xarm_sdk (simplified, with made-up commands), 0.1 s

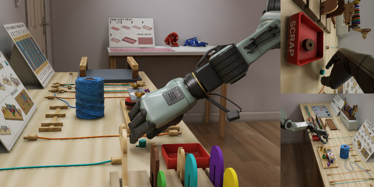R 571 375 28, 47 -52 -71, 73 68 -1, 18, tips 19 31 149, 20 82 150, 8 52 89, -13 49 79. Camera 514 1229 318, 7 -97 -21, -100 -8 1
arm.set_servo_cartesian([570.9, 374.8, 28.3, -178.9, 44.4, 134.0])
arm.set_gripper_position(130)
arm.move_thumb(19.5, 30.6, 148.9)
arm.move_index(20.2, 82.1, 150.3)
arm.move_middle(7.9, 52.5, 89.4)
arm.move_ring(-13.4, 48.6, 79.5)

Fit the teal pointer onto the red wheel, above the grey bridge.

arm.set_servo_cartesian([571.5, 373.5, 29.7, -178.3, 38.1, 138.4])
arm.move_thumb(19.3, 30.6, 148.8)
arm.move_index(20.1, 81.9, 150.3)
arm.move_middle(7.8, 52.6, 89.6)
arm.move_ring(-13.4, 48.4, 79.0)
